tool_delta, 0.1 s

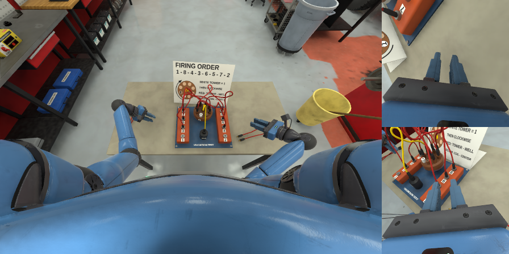R 349 611 338, -61 45 66, 73 0 68, 23. L -268 756 453, 59 80 13, -61 54 -57, 23. Base. Head 0 63. Camera 832, 0 89 45, 100 0 0

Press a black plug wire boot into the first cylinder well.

R500500500 L472511486487495522500 B500500500
